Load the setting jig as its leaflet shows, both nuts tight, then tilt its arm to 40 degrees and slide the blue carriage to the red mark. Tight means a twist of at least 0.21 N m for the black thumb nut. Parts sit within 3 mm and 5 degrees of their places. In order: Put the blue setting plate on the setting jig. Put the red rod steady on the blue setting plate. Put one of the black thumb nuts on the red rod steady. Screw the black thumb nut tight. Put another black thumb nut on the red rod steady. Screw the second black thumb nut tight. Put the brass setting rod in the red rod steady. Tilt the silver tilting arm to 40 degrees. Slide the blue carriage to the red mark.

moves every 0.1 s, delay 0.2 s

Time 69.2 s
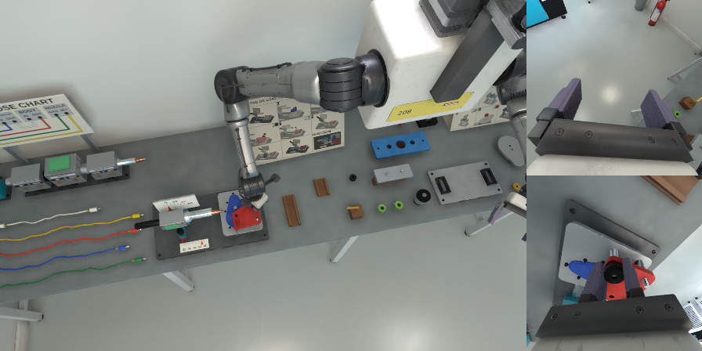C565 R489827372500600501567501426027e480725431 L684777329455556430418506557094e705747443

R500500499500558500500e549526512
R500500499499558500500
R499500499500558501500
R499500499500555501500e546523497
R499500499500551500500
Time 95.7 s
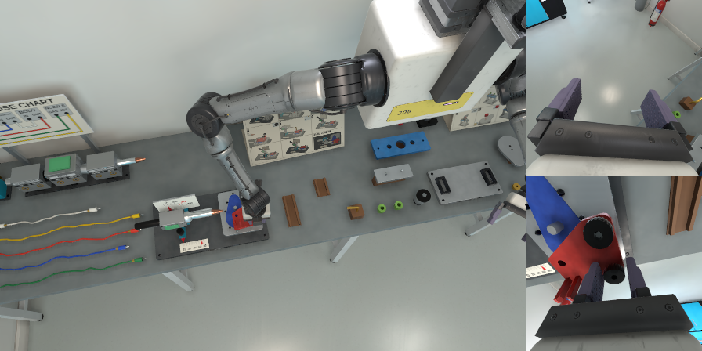C565 R491827358500600499595501532037e460714393 L684777329455556430418506557094e704746443

R500500500501439500500
R500500500500439500500
R500500500500439500500
R500500499500439500500
R500500499500439500500
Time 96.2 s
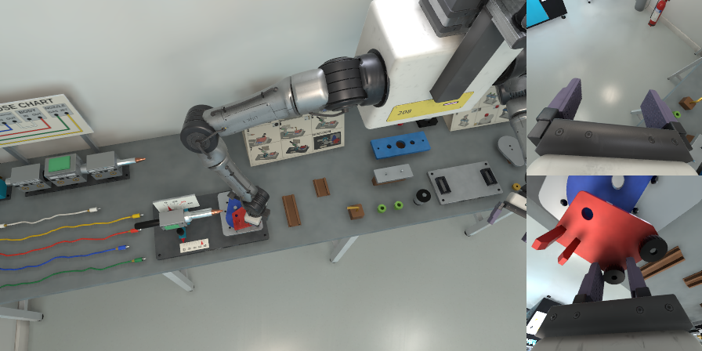C565 R491827358500600499524501597037e458710382 L684777329455556430418506557094e704746443

R500500500500438500500
R500500500500439500500
R500500500500439501500
R500500500500439501500
R501500500501439500500
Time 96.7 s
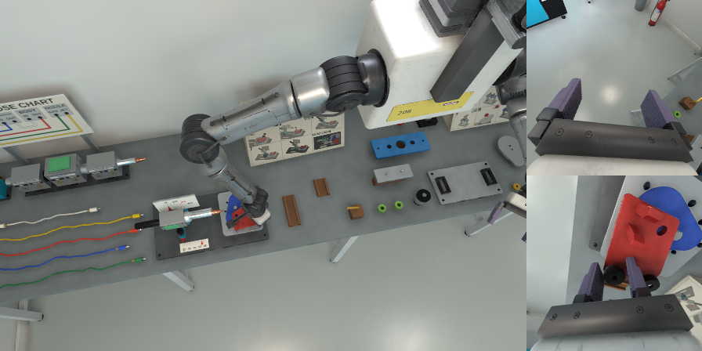C565 R491827358500600500424500565037e458708373 L684777329455556430418506557094e704746443

R500499499501439500500
R500499499500439500500
R500500500500438500500
R500500501500443500500
R500500500500452500500
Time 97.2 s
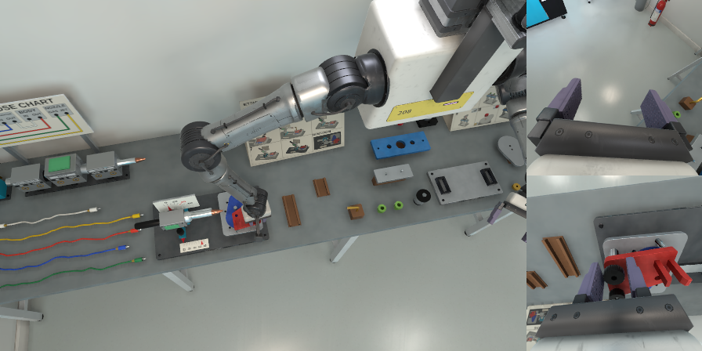C565 R491827358500600500412500452037e459706365 L684777329455556430418506557094e704746443

R500500500500468500500
R500500500500485500500
R500500500500496500500
hold
hold
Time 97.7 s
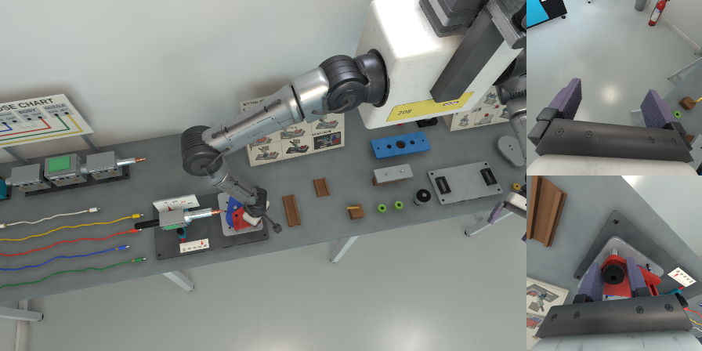C565 R491827358499600500446500416037e459706363 L684777329455556430418506557094e704746443

R500500500500500500463
hold
hold
hold
hold
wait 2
